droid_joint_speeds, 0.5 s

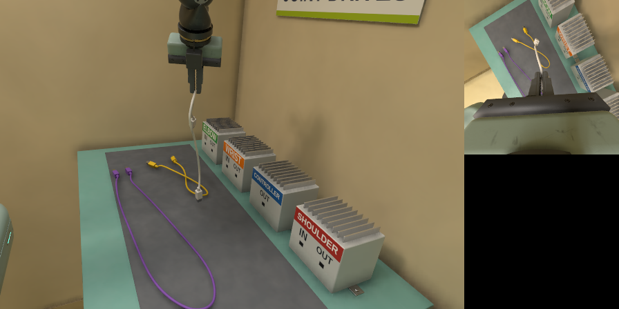R joints -20 14 -10 95 27 59 -67, 548 182 326, 16 38 -91, 91 -40 0, 4. Torso joints 504. Camera 301 -509 484, 42 81 -41, 90 -43 8

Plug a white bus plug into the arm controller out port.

[0.30, 0.10, -0.19, 0.08, 0.13, 0.13, -0.74, 1.00, -0.001]
